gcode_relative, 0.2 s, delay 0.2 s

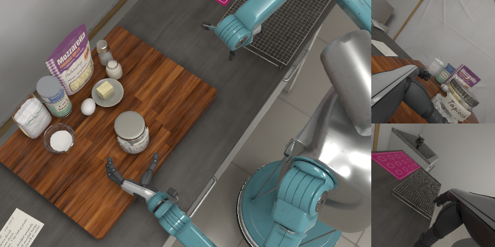R 427 -90 214, 0 0 -100, -10 -99 0, 96, tips 15 -12 123, 21 106 124, 4 106 125. L 507 363 111, 67 -74 -10, -74 -67 0, 96, tips 15 20 119, 21 -114 120, 4 -114 121. Camera 142 612 1395, 22 -31 -93, -81 -58 0

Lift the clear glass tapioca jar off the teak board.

T2 G91 G1 X10.9 Y-11.4 Z-0.4
